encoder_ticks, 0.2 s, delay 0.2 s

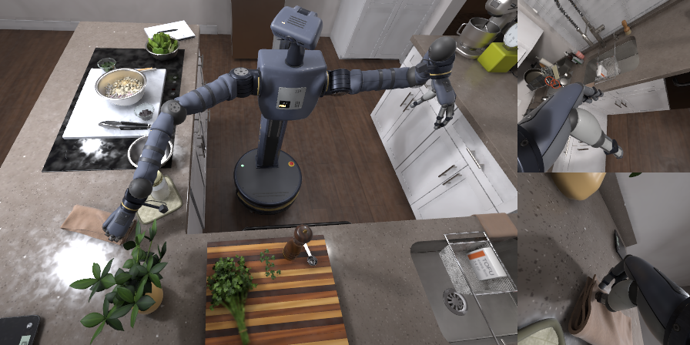R joints 97 57 -119 45 66 -34 23, 661 -702 33, 3 -48 -87, 94 -29 19, 0, tips 15 36 124, 16 56 125, 6 43 69, -10 41 60, -22 40 55. L joints 148 79 -93 108 87 -114 47, 380 440 345, 0 0 -100, -91 -42 0, 96, tips 15 12 123, 21 -106 124, 4 -106 125, -13 -107 122, -28 -104 102. Torso joints 656. Camera 984 -280 965, -52 11 -85, 9 99 7
3153,2695,688,2560,2796,1663,2311,0,15,36,124,16,56,125,6,43,69,-10,41,60,-22,40,55,3728,2943,989,3279,3040,746,2578,96,15,12,123,21,-106,124,4,-106,125,-13,-107,122,-28,-104,102,656

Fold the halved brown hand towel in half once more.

3150,2692,690,2553,2802,1664,2305,12,15,28,124,15,66,125,6,43,74,-10,40,66,-22,40,59,3728,2943,989,3279,3040,746,2578,96,15,12,123,21,-106,124,4,-106,125,-13,-107,122,-28,-104,102,656
